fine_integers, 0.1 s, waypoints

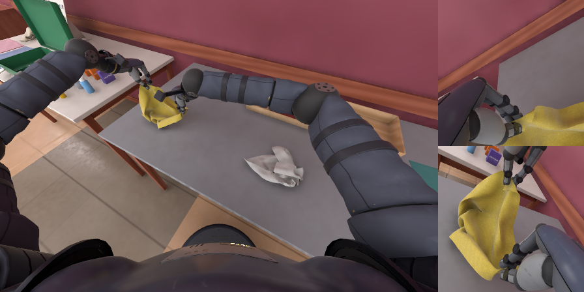R 606 156 114, 9 12 -99, 84 52 14, 0, tips 14 37 126, 24 49 125, 8 50 127, -10 43 56, -22 42 51. L 690 298 176, 16 -16 -97, -93 30 -21, 0, tips 15 -37 126, 24 -50 125, 8 -52 127, -10 -43 56, -22 -42 51. Base. Head 0 54. Camera 123 0 524, 58 0 -81, 0 -100 0
60609,15650,11398,15094,27198,2256,0,1445,3722,12574,2397,4917,12525,777,4962,12662,-1046,4276,5588,-2192,4180,5117,68954,29848,17564,-17966,25084,-3560,0,1513,-3733,12571,2445,-5019,12548,782,-5217,12681,-1042,-4271,5612,-2191,-4182,5088,0,0,0,-6,9495

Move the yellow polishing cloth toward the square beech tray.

60590,15592,11567,15061,27259,2131,0,1623,5391,12058,2250,4610,12367,548,4292,12302,-1061,4253,5590,-2129,4106,5149,69005,29841,17520,-18020,25089,-3548,14,1578,-5360,12033,2225,-4435,12340,606,-4323,12229,-972,-4225,5562,-2151,-4182,5084,9,0,10,-10,9492
